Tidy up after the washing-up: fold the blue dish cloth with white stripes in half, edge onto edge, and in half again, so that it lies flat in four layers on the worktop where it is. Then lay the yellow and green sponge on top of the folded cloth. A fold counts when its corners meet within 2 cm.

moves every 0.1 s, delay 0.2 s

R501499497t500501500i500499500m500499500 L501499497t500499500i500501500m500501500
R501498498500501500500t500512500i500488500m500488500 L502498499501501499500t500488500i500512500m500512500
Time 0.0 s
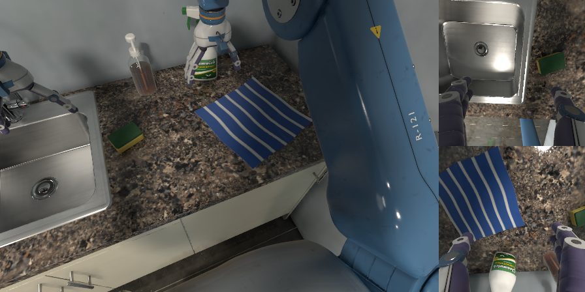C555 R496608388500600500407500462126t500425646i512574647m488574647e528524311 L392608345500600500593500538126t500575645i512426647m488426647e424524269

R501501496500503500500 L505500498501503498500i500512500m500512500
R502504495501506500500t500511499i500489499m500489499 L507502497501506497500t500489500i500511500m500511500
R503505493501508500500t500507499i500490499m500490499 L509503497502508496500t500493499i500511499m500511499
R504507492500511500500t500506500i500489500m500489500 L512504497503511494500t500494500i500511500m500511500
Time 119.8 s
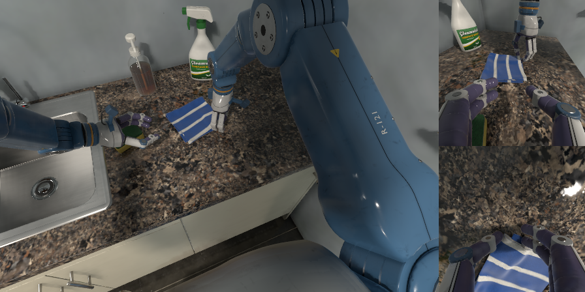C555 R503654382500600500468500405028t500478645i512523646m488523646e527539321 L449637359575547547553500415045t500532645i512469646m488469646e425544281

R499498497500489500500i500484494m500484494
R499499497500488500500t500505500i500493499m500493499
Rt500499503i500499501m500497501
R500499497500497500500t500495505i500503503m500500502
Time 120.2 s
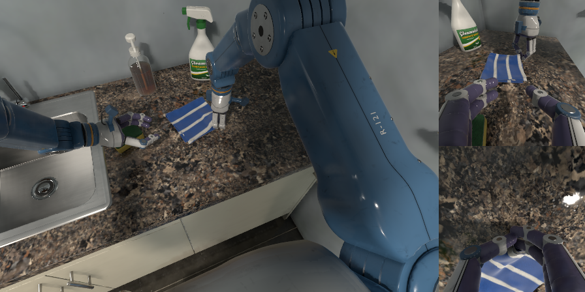C555 R502654381500600500483500402000t500499636i512505641m488508641e526539321 L449637359575547547553500415045t500532645i512469646m488469646e425544281

Rt500495504m500501502
Rt500495504i500503502m500502502
Rt500496503m500502502
Rt500496502m500502501
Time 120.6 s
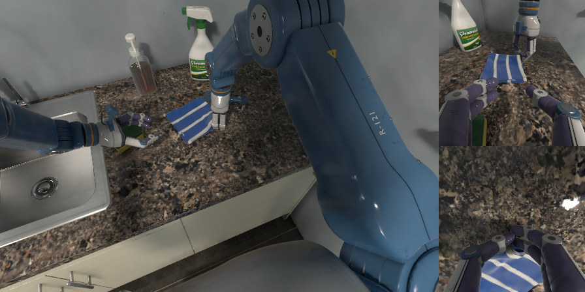C555 R501654381500600500488500401000t500494642i512508644m488508644e526539321 L449637360575547547553500415045t500532645i512469646m488469646e425544281

Ri500502501m500502501
Rt500498501
Ri500502501
Rt500499501m500502501 Lt500499500i500501500m500501500
Rt500498501i500502501m500503501 L508499501501501499500t500488500i500512500m500512500
R501499498501501500500t500495501i500505501m500505501 L517500506501501498500
R502499498501502500500t500492501i500507501m500508501 L528501513502502497500t500488500i500512500m500512500
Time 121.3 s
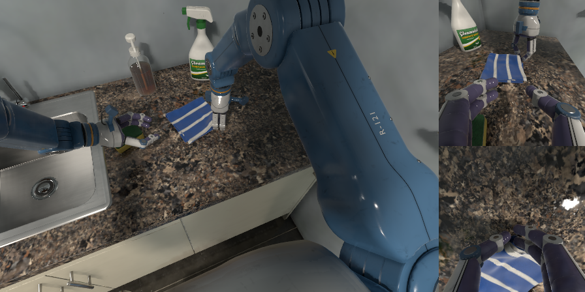C555 R501654381500600500487500401004t500489645i512511646m488510645e526539321 L449637360575547547553500415044t500531645i512470646m488470646e425544281

R502500498501502500500t500492501i500507501m500508501 L535502517502502497500t500496499i500503499m500503499
R502500498501502500500t500495500i500505500m500508501 L540502519503502496500t500487495i500510497m500510497
Rt500497500 L541502519503502496500t500496499i500503499m500503499
R501500498501501500500m500506501 L539503518503502496500t500488495i500510497m500510497
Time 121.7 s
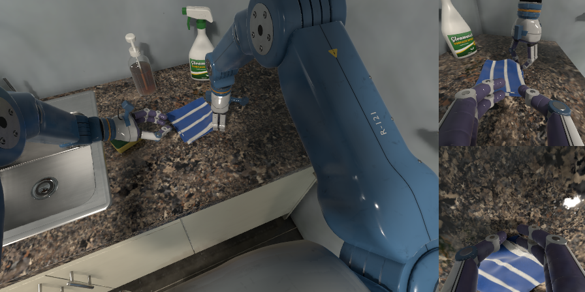C555 R502654381500600501485501401018t500482646i512517647m488515646e526539321 L461638366578543546551500414020t500519645i512482646m488481646e431548285

Rm500505501 L537503516502502496500t500504503i500499502m500499502
Rm500505501 L534504514502501496500t500496499i500504499m500503499
L533504512502500496500t500506503i500496502m500496502
Rm500504502 L530504511502500497500t500504502i500498501m500498501
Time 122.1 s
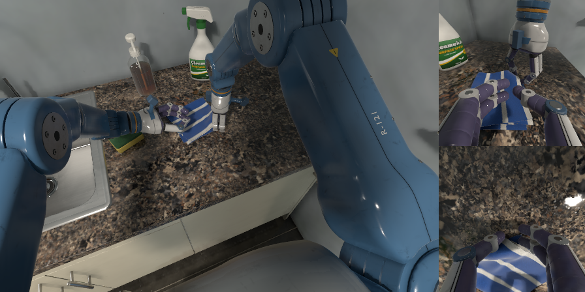C555 R502654381500600502484502401022t500480646i512519646m488519646e526538321 L476640375581537545548500412007t500511643i512487645m488487645e440557289

L530505510502500497500
L527504507502500497500m500499501
L523503504
L516501501501500498500
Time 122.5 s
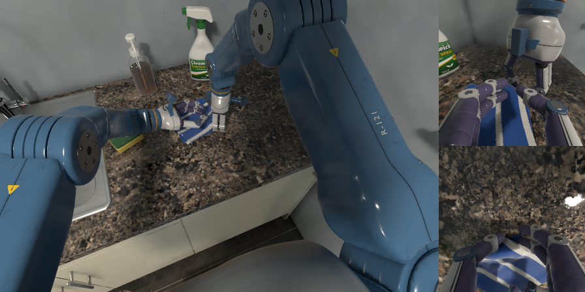C555 R502654381500600502484502401023t500480646i512519646m488519646e526538321 L488643381583533545548500412013t500515645i512486646m488485646e445566290

L508499497
hold
hold
hold
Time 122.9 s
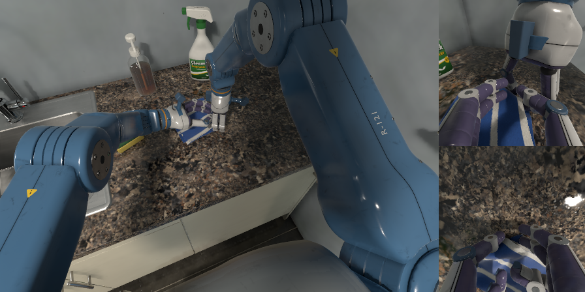C555 R502654381500600502484502401023t500480646i512519646m488520646e526538321 L493644383584531545548500412013t500516645i512485646m488485647e448572290

Rm500503502
hold
L502498493
hold
Rm500503501
R501501498
hold
L503499494t500495500i500504500m500505500
L502503494
L501507494t500495500i500504500m500505500
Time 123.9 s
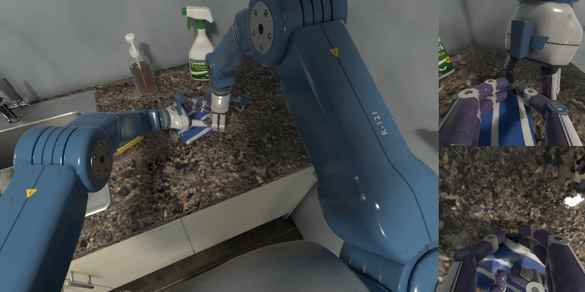C555 R502654381500600502484502401022t500480646i512519646m488519647e526538321 L492644383583531546548500412013t500516645i512485646m488485647e448572291

L501508493t500495500i500504500m500505500
L500508492499500500500t500495500i500504500m500505500
L500507491t500495500i500504500m500505500
L500507489i500505500m500504500
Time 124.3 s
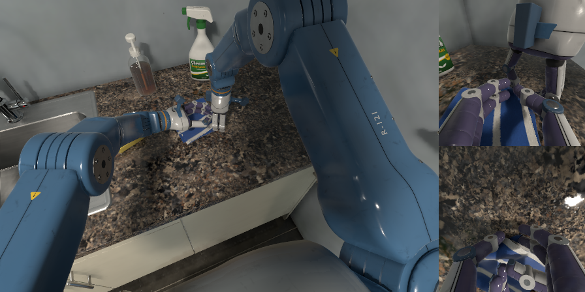C555 R502654381500600502484502401022t500480646i512519646m488519647e526538321 L492647384584531546548500412003t500510646i512490646m488490647e447577290

L499506488t500497499i500502500m500503499
L497505487t500488494i500509496m500510495
L495503484499501500500t500478487i500516492m500517491
L493500481499502501500t500474482i500521488m500522488
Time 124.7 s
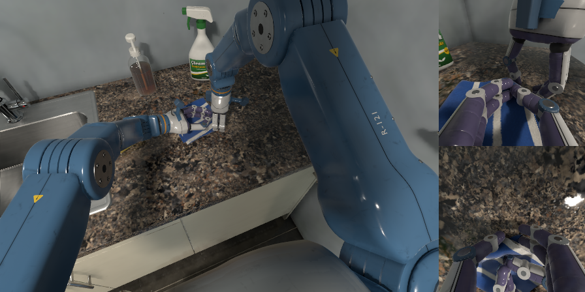C555 R502654381500600502484502401022t500480646i512519646m488519647e526538321 L491651384583531546548500412000t500506646i512494647m488495647e446580290

Rm500503500 L491497480498502502500t500476484m500520489
L491497480498502503500i500518490
L491498480498502503500t500479486
L491499480498502503500
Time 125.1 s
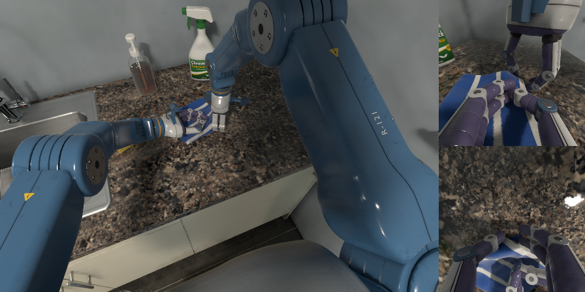C555 R502654381500600502484502401022t500480646i512519646m488519647e526538321 L487651380583533545547500412000t500500642i512498645m488499645e444576290

L491499481498502503500
L491497483498502503500t500485490i500512493m500513493
Rm500502502 L491497484498502504500t500491494i500507496m500508496
L490496483497501504500t500497498i500502499m500503499
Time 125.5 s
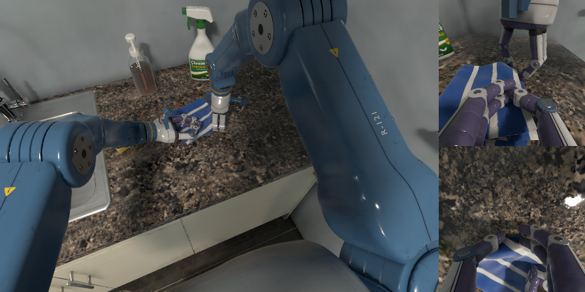C555 R502654381500600502484502401023t500480646i512519646m488519646e526538321 L481652374582538542546500411000t500499642i512498645m488499645e442569290

L487492483497501504500t500503501i500498501m500498501
L483487483498501504500t500503501i500497501m500497501
L479482483498501504500t500503500
L475479484498500504500
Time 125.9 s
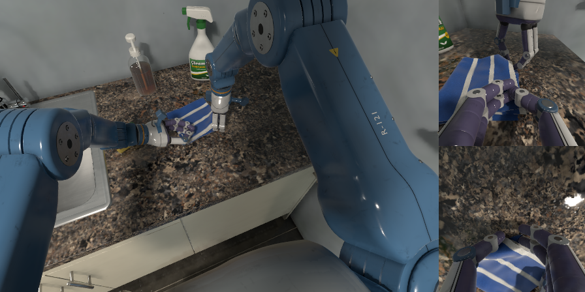C555 R502654381500600502484502401022t500480646i512519646m488519647e526538321 L476651368580544540545500411000t500502643i512496645m488497646e440561289

L471478485499499502500
L469478485499498501500
L473482487
L480486490500499500500
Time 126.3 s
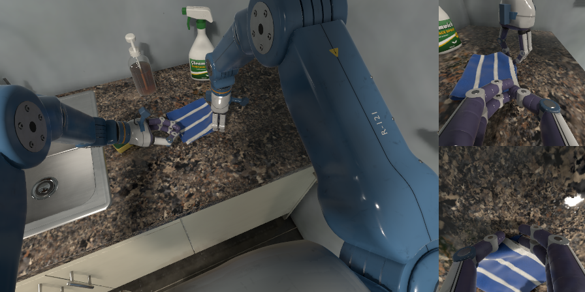C555 R502654381500600502484502401022t500480646i512519646m488519647e526538321 L465644363577549540545501411000t500504643i512495646m488497646e436550286

L491492494
Rm500503501 L498496497
hold
Li500501500
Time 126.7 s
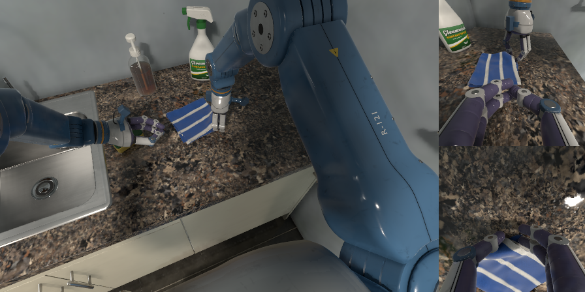C555 R502654381500600502484502401022t500480646i512519646m488519647e526538321 L456638359576550541547500412000t500504643i512494646m488496646e430544283

R501500498t500493499i500507500m500510500
R502499497t500482500i500519500m500524500 L502499498
R504496497t500481500i500519500m500529499
R504492497m500526498
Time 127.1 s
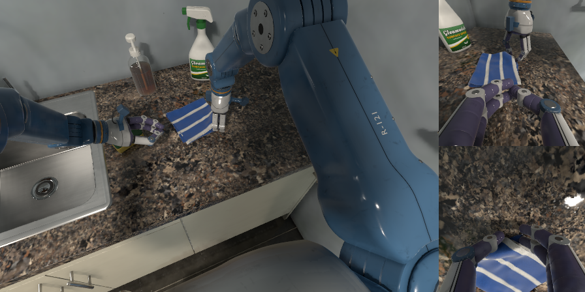C555 R502654381500600502484502401029t500476645i512522647m488522647e526538321 L456638359576550541547500412000t500504643i512495646m488496646e430544283

R504489497m500514498
R501491497500503500500m500498500 Li500501500
R499495497500506500500m500491501
R497498496500510501500m500490501
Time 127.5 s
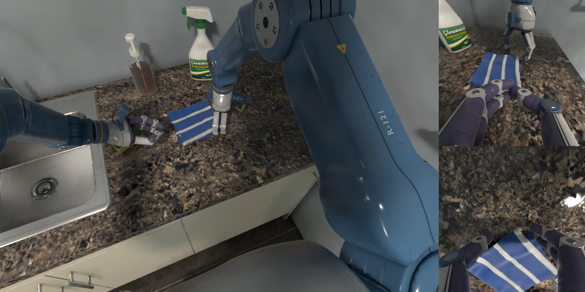C555 R503651381500600502484502401067t500460646i512538647m488549645e527536320 L456638359577550541547500412000t500504643i512495646m488496646e430544283

R496497496500514501500
R495496495500516501500
R494496495499518501500
R494496494499518501500 Lt500500501i500501500
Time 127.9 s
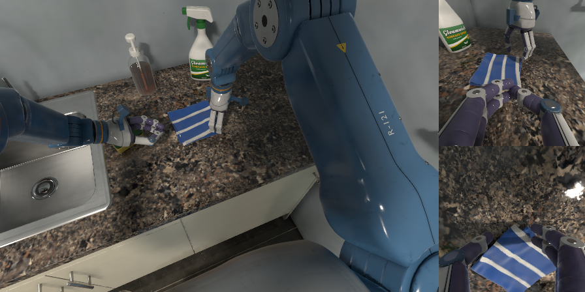C555 R501650380499600502468502405062t500460646i512539646m488540646e526535319 L456638359576550541547500412000t500504643i512495646m488496646e430544283

R494496494499518502500 Lm500501500
R494496495499518502500 Lt500499500
R494496495499518501500 Lt500499500
R494496494499518501500
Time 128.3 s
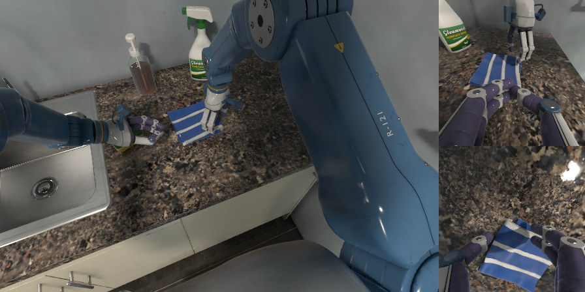C555 R498649378498600501444500417062t500460646i512539646m488539646e525534318 L456638359576550541547500412000t500504644i512495646m488496646e430544283

R494496494499518501500
R494496494499518501500
R493496495499518501500
R493496495498518501500
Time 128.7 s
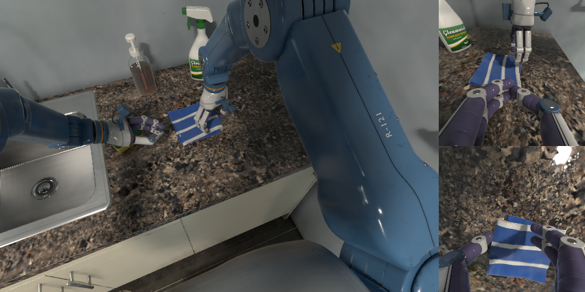C555 R496648377497600500425498434062t500460646i512539646m488539646e523533317 L456638359576550541547500412000t500504644i512495646m488496646e430544283

R494496495498518502500
R494496494499518502500
R495497495499516501500
R495500495499513500500
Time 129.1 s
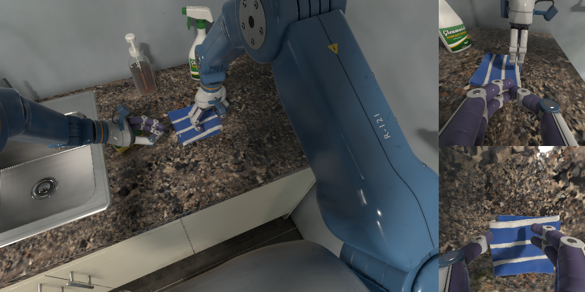C555 R493646376495600499410495456062t500460646i512539646m488539646e522533315 L456638359576550541547500412000t500504644i512495646m488496646e430544283

R497503496499508500500
R499503497499504501500
hold
hold
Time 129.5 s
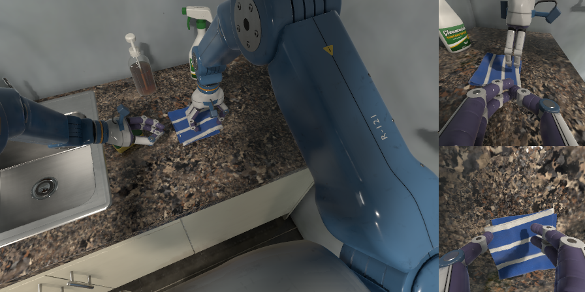C555 R491647375495600499404494472062t500460646i512539646m488539646e520533315 L456638359576550541547500412000t500504644i512495646m488496646e430544283

Lt500499500
hold
hold
R500500497501502500500
R499502494501507500500
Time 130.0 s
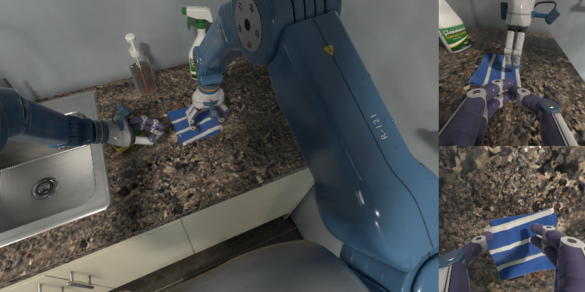C555 R491647375494600498404494472062t500460646i512539646m488539646e520533315 L456638359576550541547500412000t500504644i512495646m488496646e430544283

R498504492500511500500
R497505490500513500500
R497507491500511500500
R498509494500507500500
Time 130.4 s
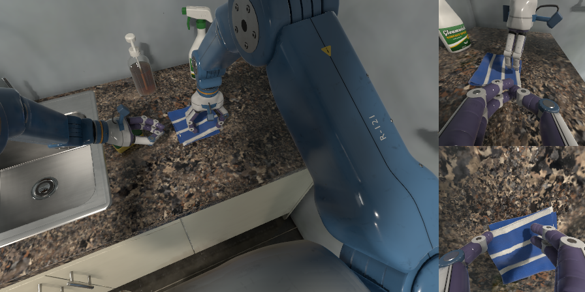C555 R490649373494600499402494483062t500460646i512539646m488539646e519533315 L456638359576550541547500412000t500504644i512495646m488496646e430544283

R500510496
R501510497500501501500 L502499498
R501507498
Rt500499500i500502500m500501500
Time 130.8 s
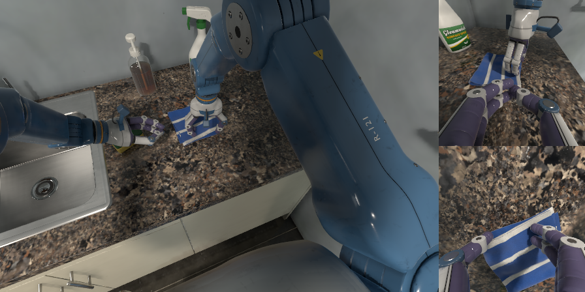C555 R489653371494600500400494492062t500460646i512539646m488539646e518535315 L456638359576550541547500412000t500504644i512495646m488496646e430544283

R499503497t500497500m500502500
R498503498500500500500t500498500i500501500m500501500
R498502497t500495500i500503500m500503500
R498502497t500497500i500502500m500501500
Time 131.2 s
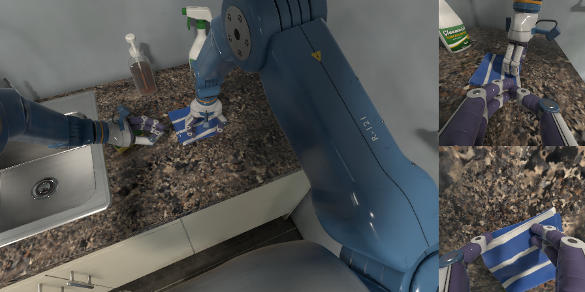C555 R489654372494600500400494493064t500459645i512540646m488540646e517536316 L456638359576550541547500412000t500504644i512495646m488496646e430544283

R498502497t500493500i500506500m500505500
R498502497t500496500i500504500m500501500
Rt500492501i500508500m500505500
R499502497500499500500i500505500
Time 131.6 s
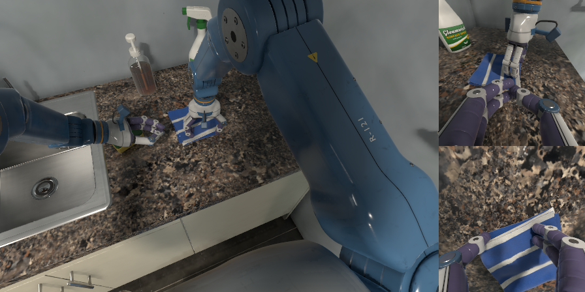C555 R488654372495600500400495493071t500455645i512543646m488543646e516536315 L456638359576550541547500412000t500504644i512495646m488496646e430544283

R499502497t500493501i500503500 Lt500499500
hold
R500502498499500501500t500497500i500499500
R501502498t500498500
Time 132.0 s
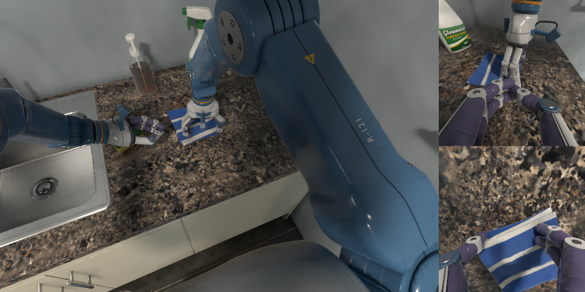C555 R487654372496600501400496492080t500450646i512548646m488546646e515536315 L456638359576550541547500412000t500504644i512495646m488496646e430544283

Rt500499500
hold
Rt500498500i500502500m500502500
Rm500503500
R499502497m500502500
R498502497t500495500i500504500m500504500
R497502497t500498500i500501500m500501500
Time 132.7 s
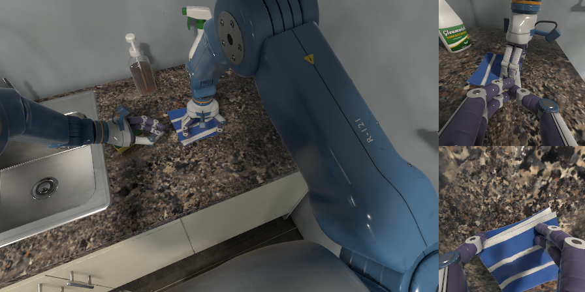C555 R487654372496600500400496492082t500449646i512548646m488548646e515537315 L456638359576550541547500412000t500504644i512495646m488496646e430544283

R497501497t500494500i500506500m500505500
R498501497i500506500
R498501498t500496500i500507500
Ri500505500
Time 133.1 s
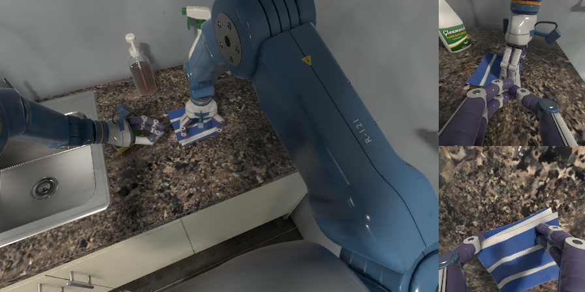C555 R486654371496600500400496492088t500445645i512550647m488550647e514537314 L456638359576550541547500412000t500504644i512495646m488496646e430544283

Ri500503500
Rt500499500
Rt500500499
Rt500501500i500500499
Rt500502500m500499500
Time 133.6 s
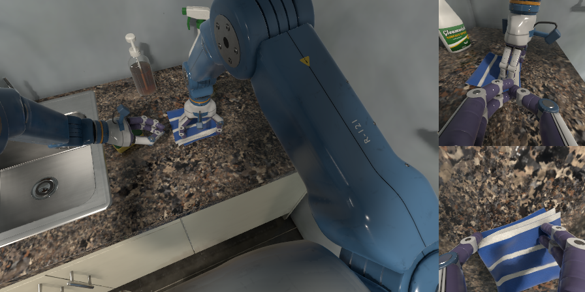C555 R485654371496600500400496492096t500442645i512556647m488554647e514537314 L456638359576550541547500412000t500504644i512495646m488496646e430544283

R501501497t500507501i500497500m500496500
Rt500511501i500494501m500493500
Rt500509501i500495501m500495500
Rt500506501
Ri500499500
Rt500502500
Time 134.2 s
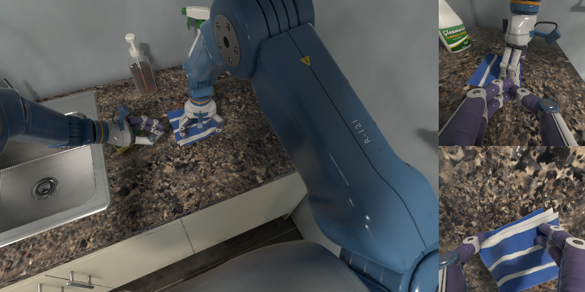C555 R486654371496600500400496492085t500448645i512552647m488548646e514537314 L456638359576550541547500412000t500504644i512495646m488496646e430544283

hold
R500499498500500501500i500499500
R500496498m500499500
R500492498 Lm500502499
R501487498
R501484497t500495500i500503500m500506500
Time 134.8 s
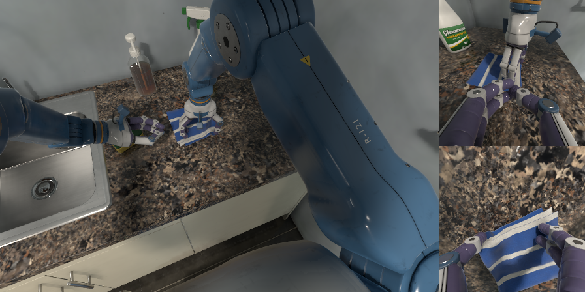C555 R486653371496600500400496493083t500449645i512551647m488548646e514537314 L456638359576550541547500412000t500504644i512495646m488496646e430544283

R500484497
R500489497
R500494498
hold
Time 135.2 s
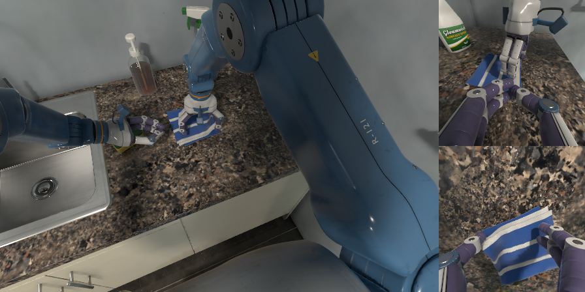C555 R486648371496600500400496493089t500446645i512553647m488551647e515533312 L456638359576550541547500412000t500504644i512495646m488496646e430544283

Rm500501500
hold
hold
hold
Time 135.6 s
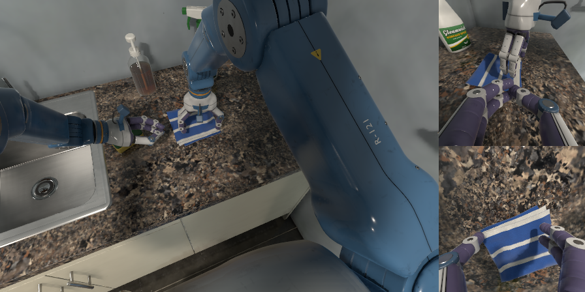C555 R486647371496600500400496493092t500445645i512554647m488554647e515532312 L456638359576550541547500412000t500504644i512495646m488496646e430544283

R500499497
hold
R500499497
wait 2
R501499497500496499500t500501500i500499500m500499500 L491500497501498499500t500501500i500499500m500499500
R502499496499491499500 L479502497503495499500t500516503i500486502m500485503
R502499496499486498500 L464504496504492498500t500537504i500471503m500463503
R502499496499483497500 L455505495505491497500t500547501i500458501m500459501
